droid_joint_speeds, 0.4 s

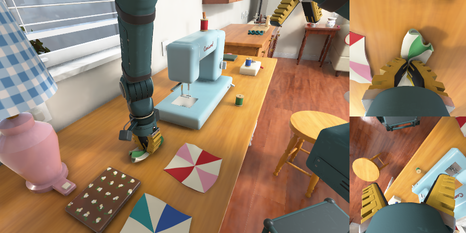R joints -28 30 4 107 -23 56 46, 464 21 314, 0 0 -100, 0 100 0, 87. L joints 42 45 0 101 -34 26 -59, 426 484 14, -3 -3 -100, 73 68 -4, 2. Torso joints 116. Camera -21 513 402, 81 -21 -54, -28 -96 -4

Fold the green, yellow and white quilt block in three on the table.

[0.00, 0.00, 0.00, 0.00, 0.00, 0.00, 0.00, 0.00, 0.14, 0.01, 0.23, -0.23, 0.22, 0.61, -0.26, 0.94, 0.000]
